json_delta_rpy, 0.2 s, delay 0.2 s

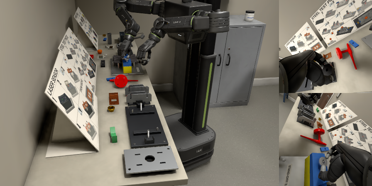R 460 -25 89, 0 0 -100, 86 51 0, 12, tips 14 21 91, 15 55 92, 5 37 57, -8 35 50, -18 34 46. L 460 202 156, 0 0 -100, -100 0 0, 33, tips 13 -16 104, 17 -62 105, 4 -61 105, -10 -55 102, -24 -57 92. Base. Camera 1083 1339 644, -41 -78 -47, -89 47 0

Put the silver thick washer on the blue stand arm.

{"right": {"position": {"x": 0.3, "y": -0.7, "z": -3.3}, "grip": 0.00}, "left": {"grip": 0.22}}
